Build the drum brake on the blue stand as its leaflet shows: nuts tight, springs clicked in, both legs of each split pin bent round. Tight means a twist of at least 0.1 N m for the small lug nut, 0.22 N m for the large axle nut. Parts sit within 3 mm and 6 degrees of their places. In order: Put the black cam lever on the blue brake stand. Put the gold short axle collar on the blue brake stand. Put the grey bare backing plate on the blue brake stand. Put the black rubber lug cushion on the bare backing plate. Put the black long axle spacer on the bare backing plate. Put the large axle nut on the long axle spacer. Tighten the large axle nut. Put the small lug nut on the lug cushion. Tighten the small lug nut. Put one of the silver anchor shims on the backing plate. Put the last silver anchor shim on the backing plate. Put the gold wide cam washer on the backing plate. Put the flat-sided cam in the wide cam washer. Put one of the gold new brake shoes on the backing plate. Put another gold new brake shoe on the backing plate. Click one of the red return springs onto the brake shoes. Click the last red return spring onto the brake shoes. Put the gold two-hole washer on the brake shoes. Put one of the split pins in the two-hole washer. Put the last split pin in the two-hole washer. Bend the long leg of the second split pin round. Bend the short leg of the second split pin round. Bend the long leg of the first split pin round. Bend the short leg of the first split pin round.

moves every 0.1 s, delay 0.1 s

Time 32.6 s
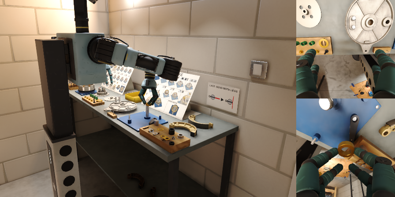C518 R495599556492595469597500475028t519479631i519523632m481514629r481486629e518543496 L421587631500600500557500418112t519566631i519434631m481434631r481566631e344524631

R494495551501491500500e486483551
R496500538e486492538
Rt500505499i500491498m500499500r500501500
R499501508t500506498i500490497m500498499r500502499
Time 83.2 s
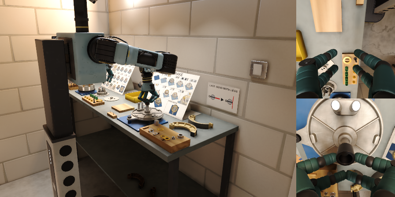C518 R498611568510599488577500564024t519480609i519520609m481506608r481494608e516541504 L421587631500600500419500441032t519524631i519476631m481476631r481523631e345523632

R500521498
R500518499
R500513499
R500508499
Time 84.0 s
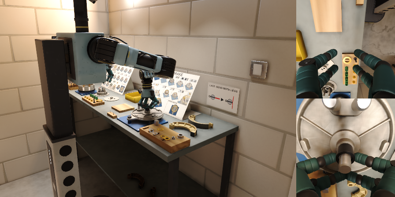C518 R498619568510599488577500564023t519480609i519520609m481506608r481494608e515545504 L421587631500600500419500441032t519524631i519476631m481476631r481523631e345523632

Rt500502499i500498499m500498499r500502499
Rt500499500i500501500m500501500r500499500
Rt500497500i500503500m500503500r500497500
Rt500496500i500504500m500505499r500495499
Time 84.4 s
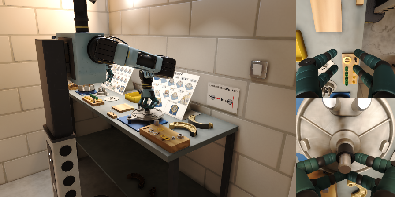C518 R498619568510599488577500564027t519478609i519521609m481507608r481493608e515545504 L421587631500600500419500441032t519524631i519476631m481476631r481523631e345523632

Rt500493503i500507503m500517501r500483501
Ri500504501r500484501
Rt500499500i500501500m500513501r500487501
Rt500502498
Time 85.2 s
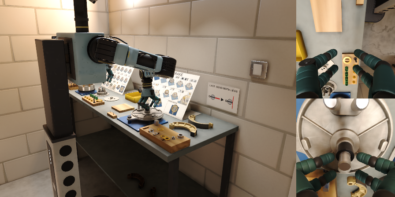C518 R499616567511599489575500567034t519475609i519525610m481525609r481475609e516543503 L421587631500600500419500441032t519524631i519476631m481476631r481523631e345523632

R522484457500476501500e517482455
R529488446500469502500e516482442
R532492439500465502500e512482433
R534495436499462502500e507481428
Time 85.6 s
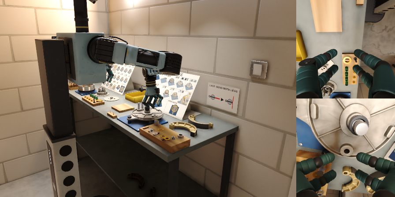C518 R508612551512599493549500587034t519475609i519525610m481525609r481475609e521537486 L421587631500600500419500441032t519524631i519476631m481476631r481523631e345523632

R535497435499461502500
R535498434499461502500
R536498433499461502500
R536498433500461502500
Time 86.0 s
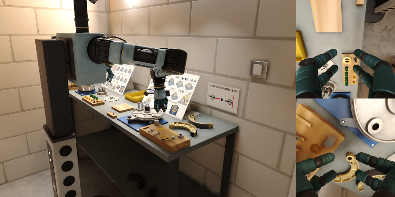C518 R519612531512599498508501600034t519475609i519525610m481525609r481475609e520532462 L421587631500600500419500441032t519524631i519476631m481476631r481523631e345524632

R536498433500461502500
R535499435500461502500
R534500437499462501500
R532502441499464501500
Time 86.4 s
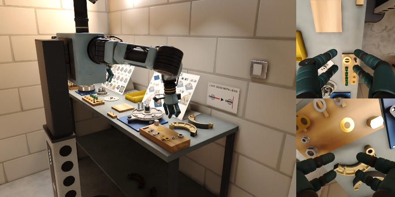C518 R529611513509600503471500596034t519475609i519525610m481525609r481475609e510529441 L421587631500600500419500441032t519524631i519476631m481476631r481523631e345524632

R528506447499468501500
R524510455500473501500
R516509469500482500500
hold
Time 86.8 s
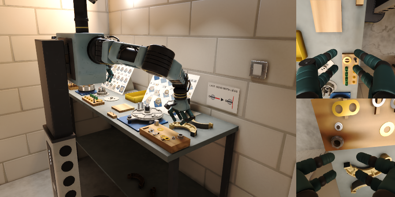C518 R538614497507600506442499581034t519475609i519525610m481525609r481475609e503528432 L421587631499600500419500441032t519524631i519476631m481476631r481523631e345524632

hold
hold
hold
hold
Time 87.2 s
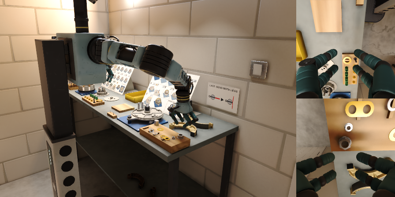C518 R539614496507600506440500580034t519475609i519525610m481525609r481475609e502528431 L421587631499600500419500441032t519524631i519476631m481476631r481523631e345524632

Rt500499502i500501502m500502502r500498502
Rt500491511i500509511m500509511r500490511
Rt500478519i500524520m500524520r500476520
Rt500466518i500532519m500532519r500468519
Rt500472510i500527511m500527512r500473512
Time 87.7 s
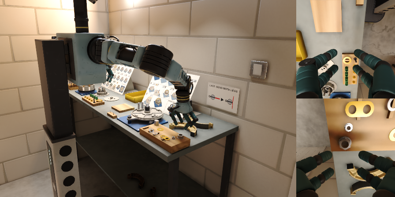C518 R539614496507600506440500580065t519459625i519540625m481540624r481460624e502528431 L421587631499600500419500441032t519524631i519476631m481476631r481523631e345524632

Rt500484503i500520503m500521503r500480503
Rt500492500i500511500m500511500r500489500
hold
Rt500498500m500502500r500498500
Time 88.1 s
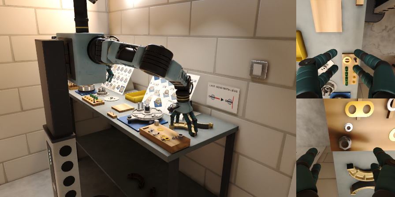C518 R539614496507600506440500580112t519435631i519565631m481565631r481435631e502528431 L421587631499600500419500441032t519524631i519476631m481476631r481523631e345524632

Rt500512500i500488500m500488500r500513500
hold
Rt500511500i500489500m500488500r500512500
Rt500510500i500489500m500489500r500511500
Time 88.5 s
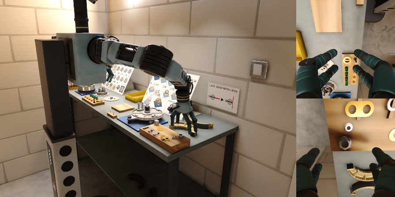C518 R539614496507600506440500580092t519446631i519555631m481554631r481446631e502528431 L421587631499600500419500441032t519524631i519476631m481476631r481523631e345524632

Rt500511500i500489500m500488500r500512500
Rt500511500i500489500m500488500r500512500
Rt500510500i500489500m500489500r500511500
Rt500511500i500489500m500488500r500512500
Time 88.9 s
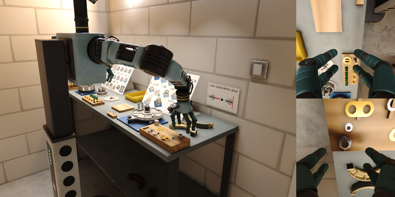C518 R539614496507600506440500580067t519459632i519542631m481541631r481459631e502528431 L421587631499600500419500441032t519524631i519476631m481476631r481523631e345524632

Rt500511500i500489500m500488500r500512500
Rt500510500i500489500m500490500r500506500
Rt500507498i500489498m500490498r500510498
Rt500503500i500497500m500497500r500504500
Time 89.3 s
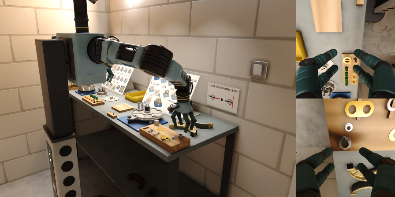C518 R539614496507600506440500580045t519470632i519531631m481530631r481469631e502528431 L421587631499600500419500441032t519524631i519476631m481476631r481523631e345524632

Rt500507498i500491498m500491498r500510498
Rt500500501i500500501m500501501r500499501
R499502499i500501500
R500509499t500497501
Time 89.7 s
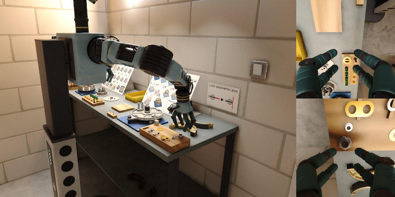C518 R539614496507600506440500580035t519474631i519526631m481525631r481475631e502528431 L421587631499600500419500441032t519524631i519476631m481476631r481523631e345524632

R500515499m500502500r500498500
R500519499
R499519500
R499518500500500500500
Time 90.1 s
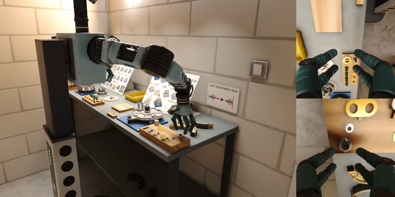C518 R539620496507600506440500580040t519472631i519528631m481528631r481472631e503529433 L421587631499600500419500441032t519524631i519476631m481476631r481523631e345524632

R499514499
R499509499
hold
hold
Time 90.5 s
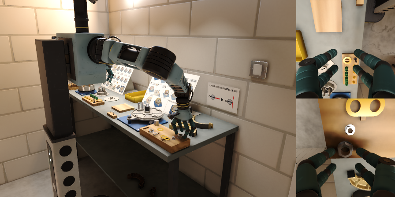C518 R539623496507600506440500580040t519472631i519528631m481528631r481472631e505530434 L421587631499600500419500441032t519524631i519476631m481476631r481523631e345524632

hold
hold
Rt500511500i500490500m500489500r500511500
Rt500503499i500497499m500496499r500504499
Rt500507498i500490498m500490498r500510498
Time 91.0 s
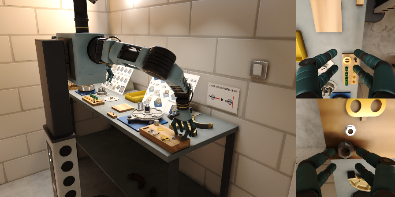C518 R539624496507600506440500580029t519478631i519523631m481523631r481477631e505530434 L421587631499600500419500441032t519524631i519476631m481476631r481523631e345524632

Rt500505500i500496500m500495500r500505500
Rt500504501i500497501m500497501r500503501
Rt500498501i500503501m500498501r500502501
Rt500503499i500495499m500496499r500504499
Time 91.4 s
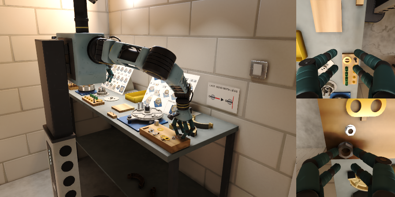C518 R539623496507600506440500580026t519480632i519522631m481518631r481482631e505530434 L421587631499600500419500441032t519524631i519476631m481476631r481523631e345524632

Rt500508497i500487496m500489496r500511496
Rt500515494i500479492m500481492r500519492
Rt500514495r500515494
Ri500480493m500490496
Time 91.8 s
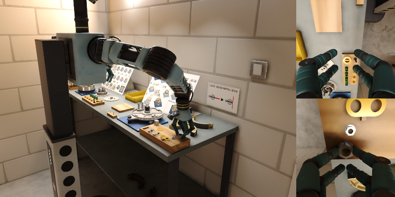C518 R539624496507600506440500580021t519482630i519520631m481506627r481494627e505530434 L421587631499600500419500441032t519524631i519476631m481476631r481523631e345524632

Rm500494498
Rt500512496i500481493m500495498r500506498
Rt500511496i500482493r500505498
Rt500510497i500483494m500496498r500504498
Rm500497498r500503498
Ri500484495m500497499r500503499
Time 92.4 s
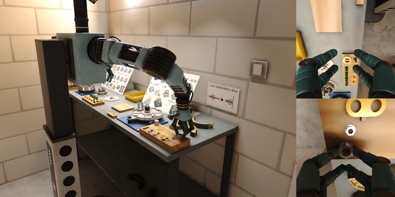C518 R539624496507600506440500580022t519482630i519520631m481506627r481493627e505530434 L421587631499600500419500441032t519524631i519476631m481476631r481523631e345524632

Rt500510497m500498499r500502499
Rt500509497i500485495
hold
R499498500i500486495m500499499r500501499
R499488500t500508498
R499475500m500499500r500501500
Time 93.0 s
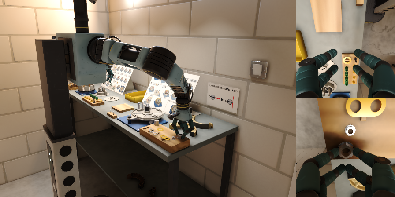C518 R539622496507600506440500580022t519482631i519520631m481507627r481493627e504530434 L421587631499600500419500441032t519524631i519476631m481476631r481523631e345524632

R497465503500496500500t500509497i500485494m500498499r500502499
R493461509500491500500
R485466521500481500500
R479473533500470500500i500486496m500499500r500502500e510496509
